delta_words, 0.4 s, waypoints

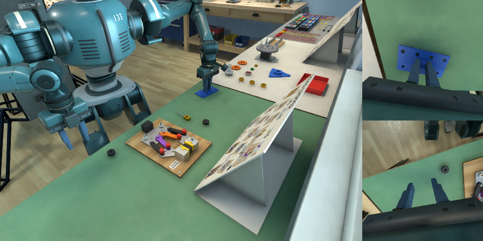R -320 415 451, 0 100 0, 68 0 74, 41. L 120 512 927, 0 100 0, -76 0 -65, 14. Base. Camera 1352, -1 61 79, 100 2 0

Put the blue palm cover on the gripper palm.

L up 7 close 14 B500500500
